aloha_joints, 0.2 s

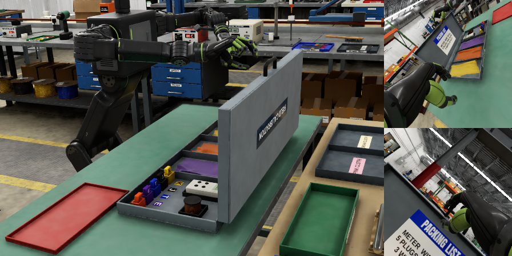R joints 102 60 -107 90 -35 -13 122, 685 -288 362, 81 16 -57, 50 30 81, 28, tips 15 26 124, 24 68 125, 6 69 125, -10 40 66, -21 39 59. L joints 88 73 -85 130 83 -41 11, 417 155 244, 17 -20 -97, -62 74 -26, 50, tips 15 -15 124, 24 -79 125, 6 -80 125, -10 -41 66, -21 -39 59. Torso joints 456. Base. Camera 1189 -1685 679, -43 84 -34, 90 44 -5
[1.531, 1.267, -1.479, 2.267, 1.441, -0.723, 0.194, 0.52, 0.015, -0.015, 0.124, 0.024, -0.079, 0.125, 0.006, -0.080, 0.125, -0.010, -0.041, 0.066, -0.021, -0.039, 0.059, 1.782, 1.053, -1.874, 1.567, -0.614, -0.232, 2.132, 0.29, 0.015, 0.026, 0.124, 0.024, 0.068, 0.125, 0.006, 0.069, 0.125, -0.010, 0.040, 0.066, -0.021, 0.039, 0.059, 0.456, 0.000, 0.000, 0.000]

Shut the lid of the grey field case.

[1.534, 1.266, -1.478, 2.268, 1.443, -0.726, 0.195, 0.52, 0.015, -0.015, 0.124, 0.024, -0.079, 0.125, 0.006, -0.079, 0.125, -0.010, -0.041, 0.066, -0.021, -0.039, 0.058, 1.885, 1.029, -1.991, 1.545, -0.483, -0.361, 2.131, 0.28, 0.015, 0.025, 0.124, 0.024, 0.069, 0.125, 0.006, 0.070, 0.125, -0.010, 0.040, 0.067, -0.021, 0.039, 0.059, 0.455, 0.000, 0.000, -0.001]
